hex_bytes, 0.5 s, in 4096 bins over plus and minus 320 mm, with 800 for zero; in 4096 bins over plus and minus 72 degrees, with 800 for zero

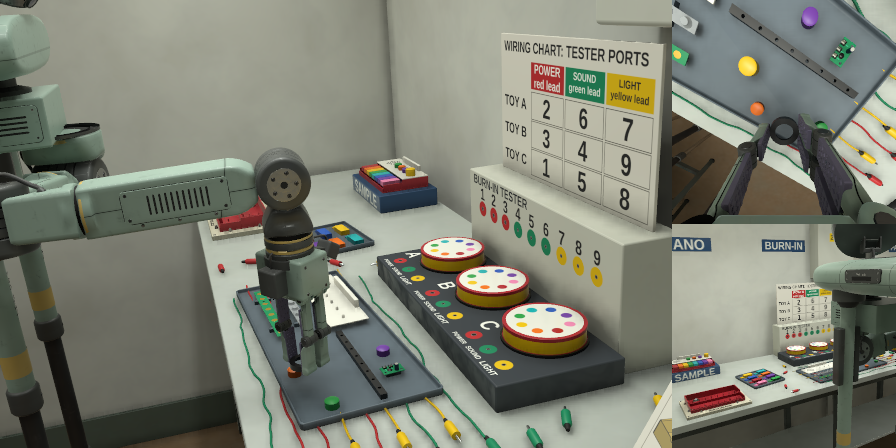R -87 460 853, 0 100 0, 76 0 -65, 35. Base. Camera 522, -3 31 95, 100 9 0

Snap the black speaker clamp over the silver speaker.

8917447D7800800828CDC800800800
